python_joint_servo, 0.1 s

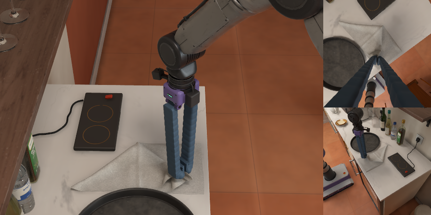R joints 48 40 100 0 40 -3, 500 -530 974, -1 0 -100, -71 -71 0, 2. Torso joints 266. Camera 508 482 2085, 3 -75 -66, -100 -3 -1
arm.servo_j([0.844, 0.702, 1.753, -0.007, 0.693, -0.054])
arm.gripper.move(0.002)
torso.move(0.266)

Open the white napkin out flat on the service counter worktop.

arm.servo_j([0.839, 0.703, 1.717, -0.008, 0.728, -0.032])
arm.gripper.move(0.000)
